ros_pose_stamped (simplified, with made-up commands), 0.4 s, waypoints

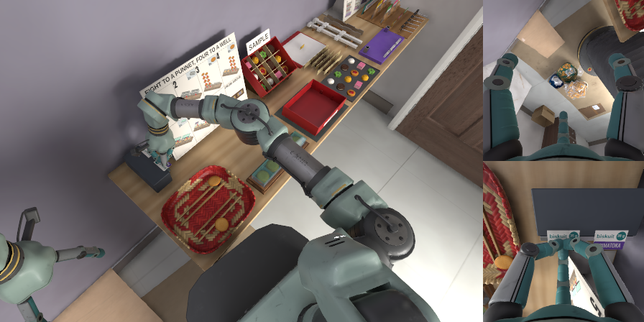R 638 -32 76, -2 14 -99, 94 -34 -7, 0, tips 0 -7 145, 5 3 145, -7 3 147. L 378 304 294, 0 0 -100, 0 -100 0, 142, tips 0 82 147, 71 -41 147, -71 -41 147. Base. Camera 109 100 873, 38 -37 -85, -63 -77 5
right_pose: {position: {x: 0.6385, y: -0.0315, z: 0.0757}, orientation: {x: -0.817, y: -0.572, z: -0.030, w: 0.065}}
right_gripper: {position: 0.0000}
right_thumb: {thumb_x: 0.0000, thumb_y: -0.0067, thumb_z: 0.1449}
right_index: {index_x: 0.0050, index_y: 0.0025, index_z: 0.1451}
right_middle: {middle_x: -0.0071, middle_y: 0.0035, middle_z: 0.1466}
left_pose: {position: {x: 0.3784, y: 0.3038, z: 0.2936}, orientation: {x: 1.000, y: 0.000, z: -0.001, w: 0.000}}
left_gripper: {position: 0.1421}
left_thumb: {thumb_x: 0.0000, thumb_y: 0.0820, thumb_z: 0.1466}
left_index: {index_x: 0.0711, index_y: -0.0410, index_z: 0.1465}
left_middle: {middle_x: -0.0711, middle_y: -0.0410, middle_z: 0.1465}
base: {forward: 0.0000, left: 0.0000, turn_left: 0.000}

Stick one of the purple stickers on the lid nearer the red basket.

right_pose: {position: {x: 0.6388, y: -0.0346, z: 0.0771}, orientation: {x: -0.805, y: -0.565, z: -0.077, w: 0.165}}
right_gripper: {position: 0.0149}
right_thumb: {thumb_x: 0.0000, thumb_y: 0.0084, thumb_z: 0.1357}
right_index: {index_x: -0.0160, index_y: -0.0095, index_z: 0.1291}
right_middle: {middle_x: 0.0160, middle_y: -0.0095, middle_z: 0.1285}
left_pose: {position: {x: 0.3782, y: 0.3036, z: 0.2937}, orientation: {x: 1.000, y: 0.000, z: 0.000, w: 0.000}}
base: {forward: 0.0000, left: -0.0001, turn_left: 0.000}
